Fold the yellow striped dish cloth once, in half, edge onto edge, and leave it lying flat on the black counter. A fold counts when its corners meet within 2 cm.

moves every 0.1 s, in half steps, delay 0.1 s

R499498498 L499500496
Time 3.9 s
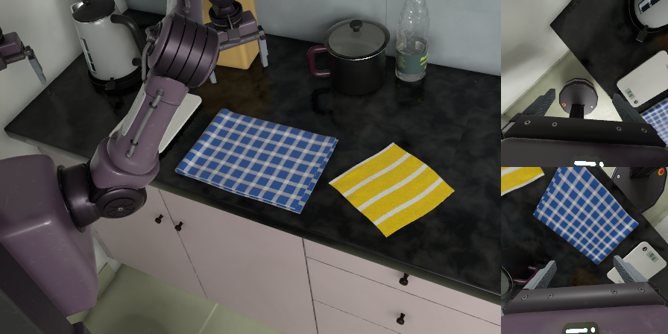C548 R464695497500600500404500471110e456622420 L334691501500600500596500529110e306625427

R510500492
R528506484500498500494
R553512474500494500500
R577516463500492500495
R590518457500492500500
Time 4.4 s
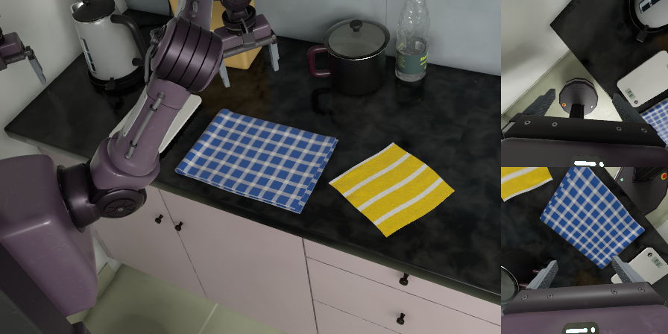C548 R475698492500600500405500467099e458623417 L334691501500600500596500529110e306625427

R594520456500494498495 L499498498
R595520454500492498500
R595520454500492498496
R595520454500492500500
R597520455500492500495
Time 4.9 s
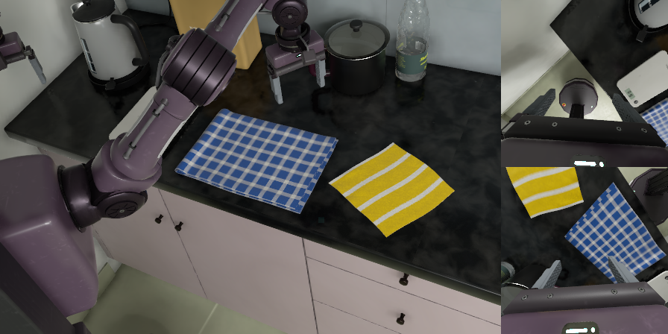C548 R502704480499600500408499460090e462626414 L334691501500600500596500529110e306625427

R597520455500492498500
R594520456500492498496e511514523
R594520456500492498500
R597520455500492498495
R597522455500492498500
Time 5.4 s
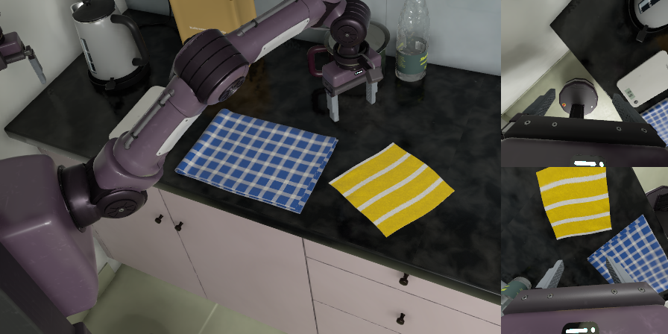C548 R529710468499600500412499453076e466631420 L334691501500600500596500529110e306625427

R594522456500492498496
R592520458500494498500
R588518459500494498500
R572514465500494498500
R551510475500496500500
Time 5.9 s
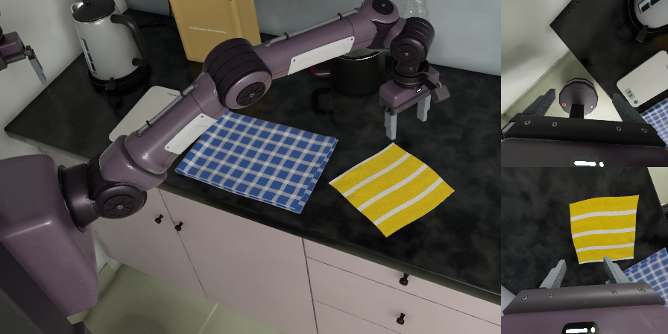C548 R553716457500600500415500447072e474645431 L334691501500600500596500529110e306625427

R526506484500498500500
R508502492500498498497
R499498498500500498497
hold
hold
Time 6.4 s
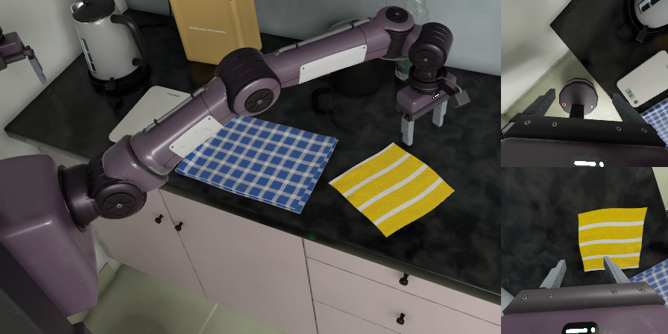C548 R557717456500600500416500446072e475650432 L333691501500600500596500529110e306624427

R499498498500500500497
hold
hold
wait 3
R495496495
hold
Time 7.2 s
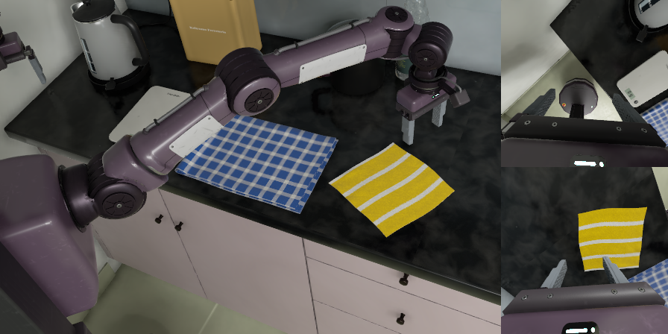C548 R557717456500600499416500446069e475650432 L334691501500600500596500529110e306625427

R497498495502500500500
hold
R497498497
R497500497500500500460
R499512498500500500460
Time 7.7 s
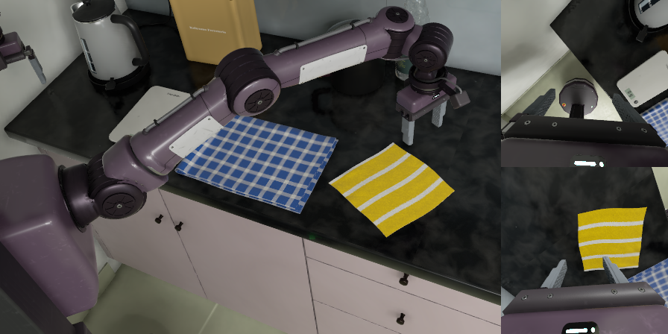C548 R557716455500600500416500446069e475649432 L334691501500600500596500529110e306625427

R499530498500500500460
R500550500
R504564501
R504568501500500498465
R502562500
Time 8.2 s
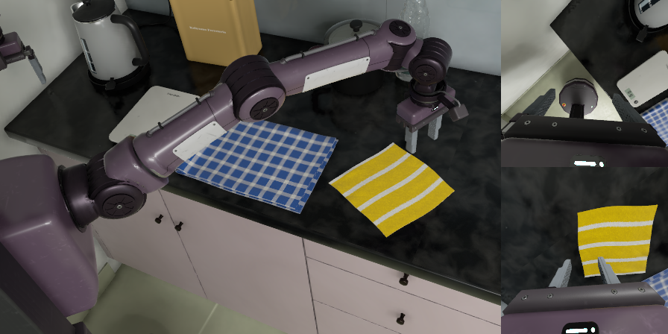C548 R558729456499600500416499446037e478656431 L334691501500600500596500529110e306625427

R500546500
R500530498
R499512498
hold
hold
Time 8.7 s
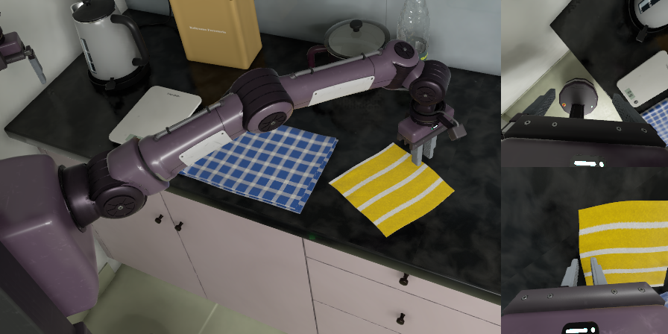C548 R558739456500600500416500446023e480660431 L334691501500600500596500529110e306625427

hold
hold
R499512496
R499524496
R497526495
R497522495
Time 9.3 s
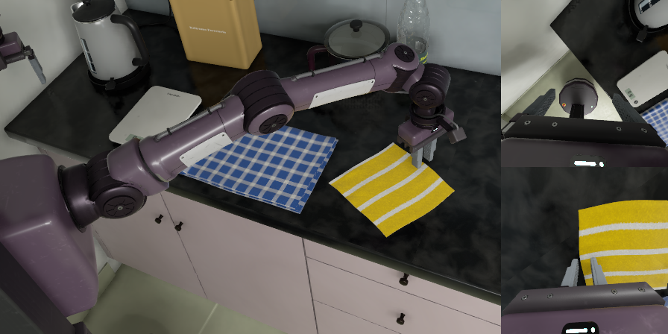C548 R559742456500600500416500446023e480663431 L334691501500600500596500529110e306625427

hold
R497506497
hold
hold
R497506497500500500493
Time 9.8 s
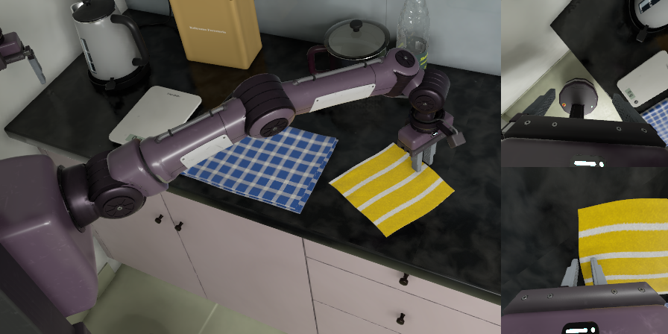C548 R559744456500600500416500446023e480663431 L333691501500600500596500529110e306625427

hold
hold
hold
hold
hold
R499506498500498500492
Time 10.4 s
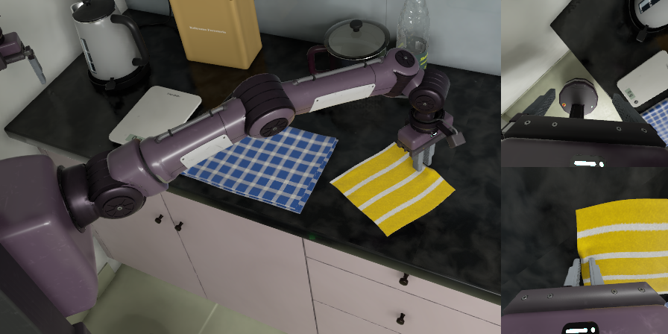C548 R559744456500600500416500446016e480663431 L333691501500600500596500529110e306625427

R499506498500498500492
R497506497500500500503
hold
R497506497500500500495
hold
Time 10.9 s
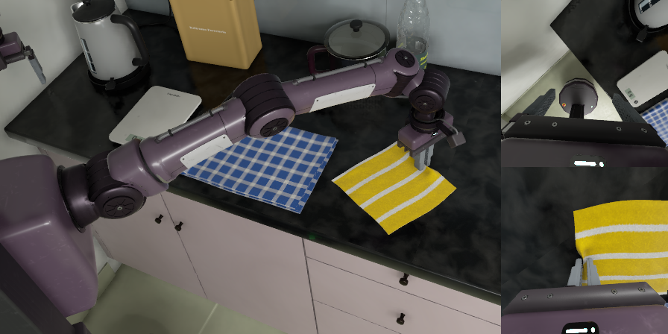C548 R559744456500600500416500446009e480663431 L334691501500600500596500529110e306625427

hold
hold
hold
hold
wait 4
R499506498e500500500
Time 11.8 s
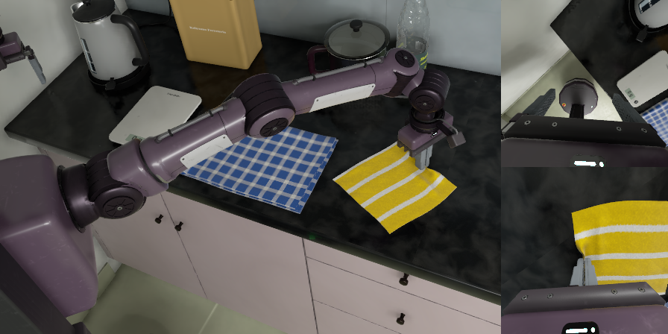C548 R559743456500600500416500446002e480663431 L333691501500600500596500529110e306625427

Re497484495
Re497482493
Re497484495
Re496486499
hold
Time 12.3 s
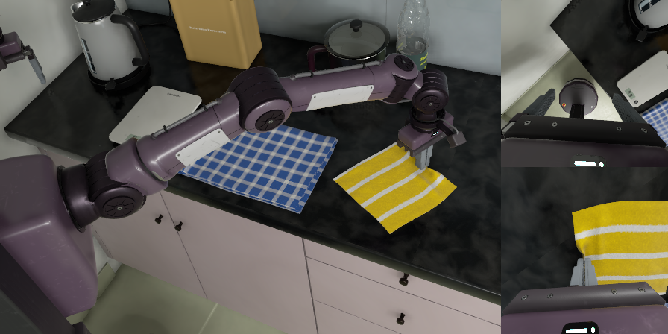C548 R559743456500600500416500446002e479658430 L333691501500600500596500529110e306625427

Re495492503
hold
hold
hold
Re500506510
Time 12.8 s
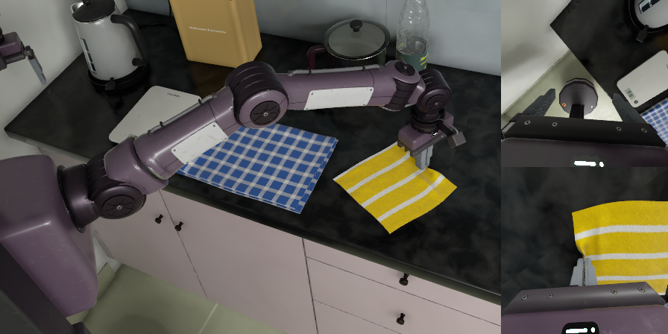C548 R559743456500600500416500446002e478656430 L334691501500600500596500529110e306625427

hold
R495506495e504518509
Re506526508
Re507528504
Re510534500
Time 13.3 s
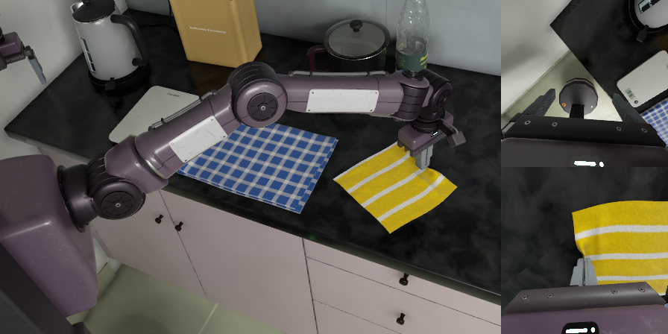C548 R559743456501600500416501446002e479658432 L334691501500600500596500529110e306625427

Re511536496
Re512538494
R496500493503500497500
R494492492506500491500e490484518
R488484491509500486500e474466541
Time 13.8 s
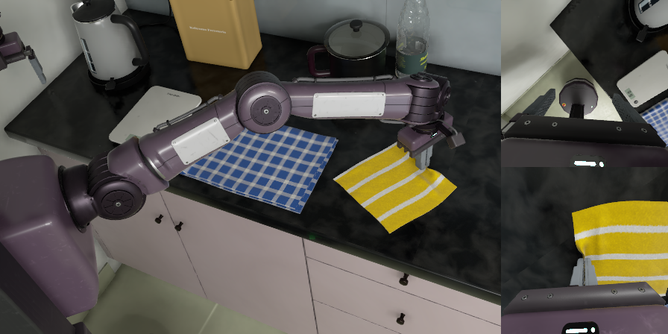C548 R559743456504600502416504446002e479660434 L334691501500600500596500529110e306625427

R482476490513500480500e457452560
R476474488518500475500e445448567
R473474485519500474500e440454564
R468478478519502472500e442462554
R465484475519502472500e444468544
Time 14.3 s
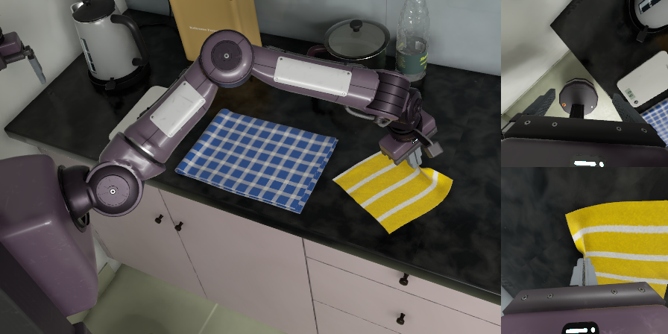C548 R552737452527595517420532449002e463647451 L333691501500600500596500529110e306625427

R459488472519500472500e449472533
R452490466519500470500e455474524
R451492466519500470500e465478517
R454494469519500472500e478484507
R457496472519500472500e490488498
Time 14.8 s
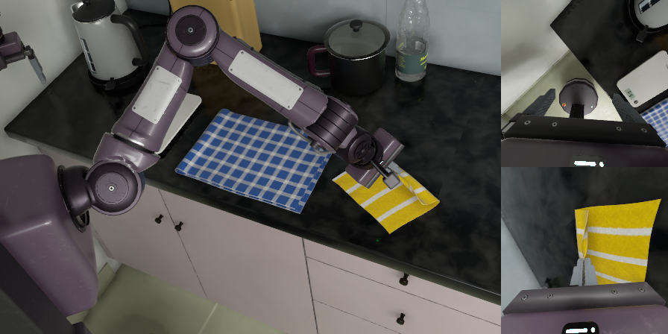C548 R540735445552579533433561457002e452640457 L333691501500600500596500529110e306625427

R461496474519500472500e502492492
R463494475519500472500e514496485
R465494475519500470500e526504477
R467492476519500472500e537512472
R465492475519500474500e549522466
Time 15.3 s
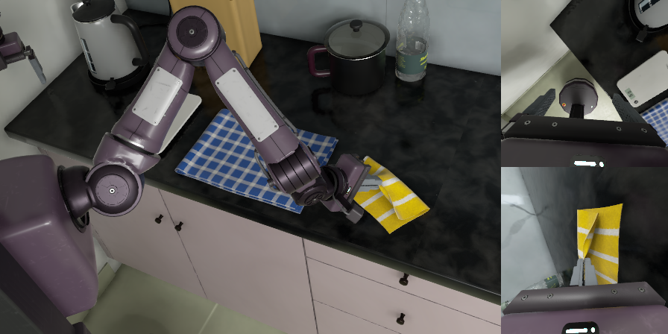C548 R530734438570556544453583470002e457640452 L334691501500600500596500529110e307625427

R470500479e538520476
R477516482496500507500e501504502
R484524490486500523500e474490523
R491522496483500527500e465488529
R497516495484502523500
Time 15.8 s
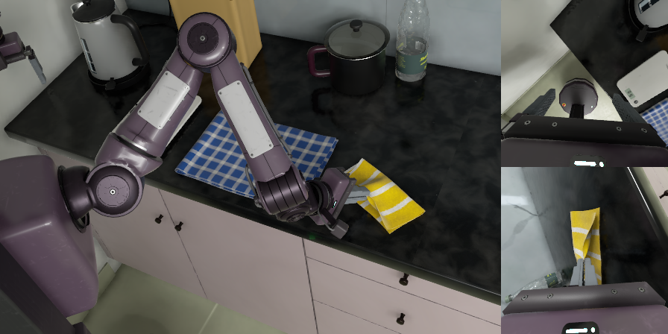C548 R525738435566562542448579467002e457641453 L334691501500600500596500529110e306625427

R499510496490502516500
R499504496494500509500
R501500496497500503500
hold
R499498498
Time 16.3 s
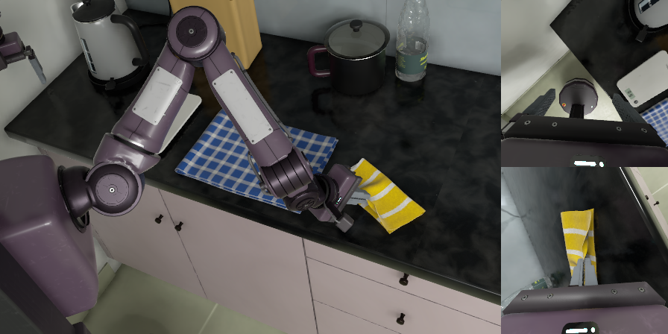C548 R525739435561569538441572463002e454640455 L334691501500600500596500529110e307625427

hold
hold
hold
R499498498500500500513
hold
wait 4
